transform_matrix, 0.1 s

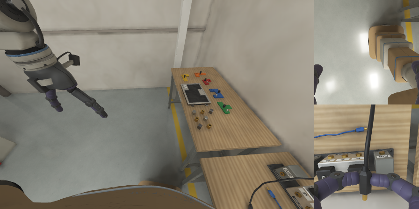R 260 -656 1129, 0 1 -100, 100 10 0, 10, tips 0 -15 130, 0 11 128. L 259 272 1377, 0 0 -100, 0 -100 0, 126, tips 0 75 146, 0 -74 147. Base. Camera 95 10 1622, 67 11 -73, 15 -99 0
right matrix: -0.100 0.995 -0.004 0.260 0.995 0.100 0.005 -0.656 0.005 -0.003 -1.000 1.129; gripper: 0.010; thumb: 0.000 -0.015 0.130; index: 0.000 0.011 0.128
left matrix: 1.000 0.001 0.000 0.259 0.001 -1.000 0.002 0.272 0.000 -0.002 -1.000 1.377; gripper: 0.126; thumb: 0.000 0.075 0.146; index: 0.000 -0.074 0.147
base: 0.000 0.000 0.000

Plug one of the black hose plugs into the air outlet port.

right matrix: -0.100 0.995 -0.003 0.259 0.995 0.100 0.005 -0.655 0.005 -0.003 -1.000 1.130; gripper: 0.001; thumb: 0.000 0.005 0.116; index: 0.000 -0.015 0.109
left matrix: 1.000 0.001 0.000 0.258 0.001 -1.000 0.002 0.273 0.000 -0.002 -1.000 1.377
base: 0.014 0.005 0.010
